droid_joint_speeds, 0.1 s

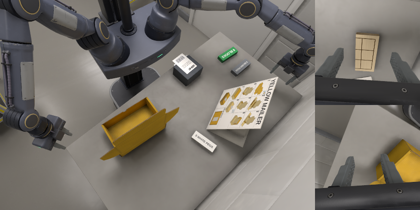R joints 28 17 -21 98 3 50 -91, 357 -504 207, 14 9 -99, -64 77 -2, 44. L joints 26 67 -11 27 -4 77 -109, 611 502 108, 1 -7 -100, 98 18 0, 80. Torso joints 581. Base. Camera 699 -299 964, -32 21 -92, 55 83 0

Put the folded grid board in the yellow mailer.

[0.00, 0.00, 0.00, 0.00, 0.00, 0.00, 0.00, 0.60, -0.09, 0.02, -0.01, 0.28, -0.01, -0.28, 0.11, 0.27, 0.000, 0.000, 0.000, 0.00]
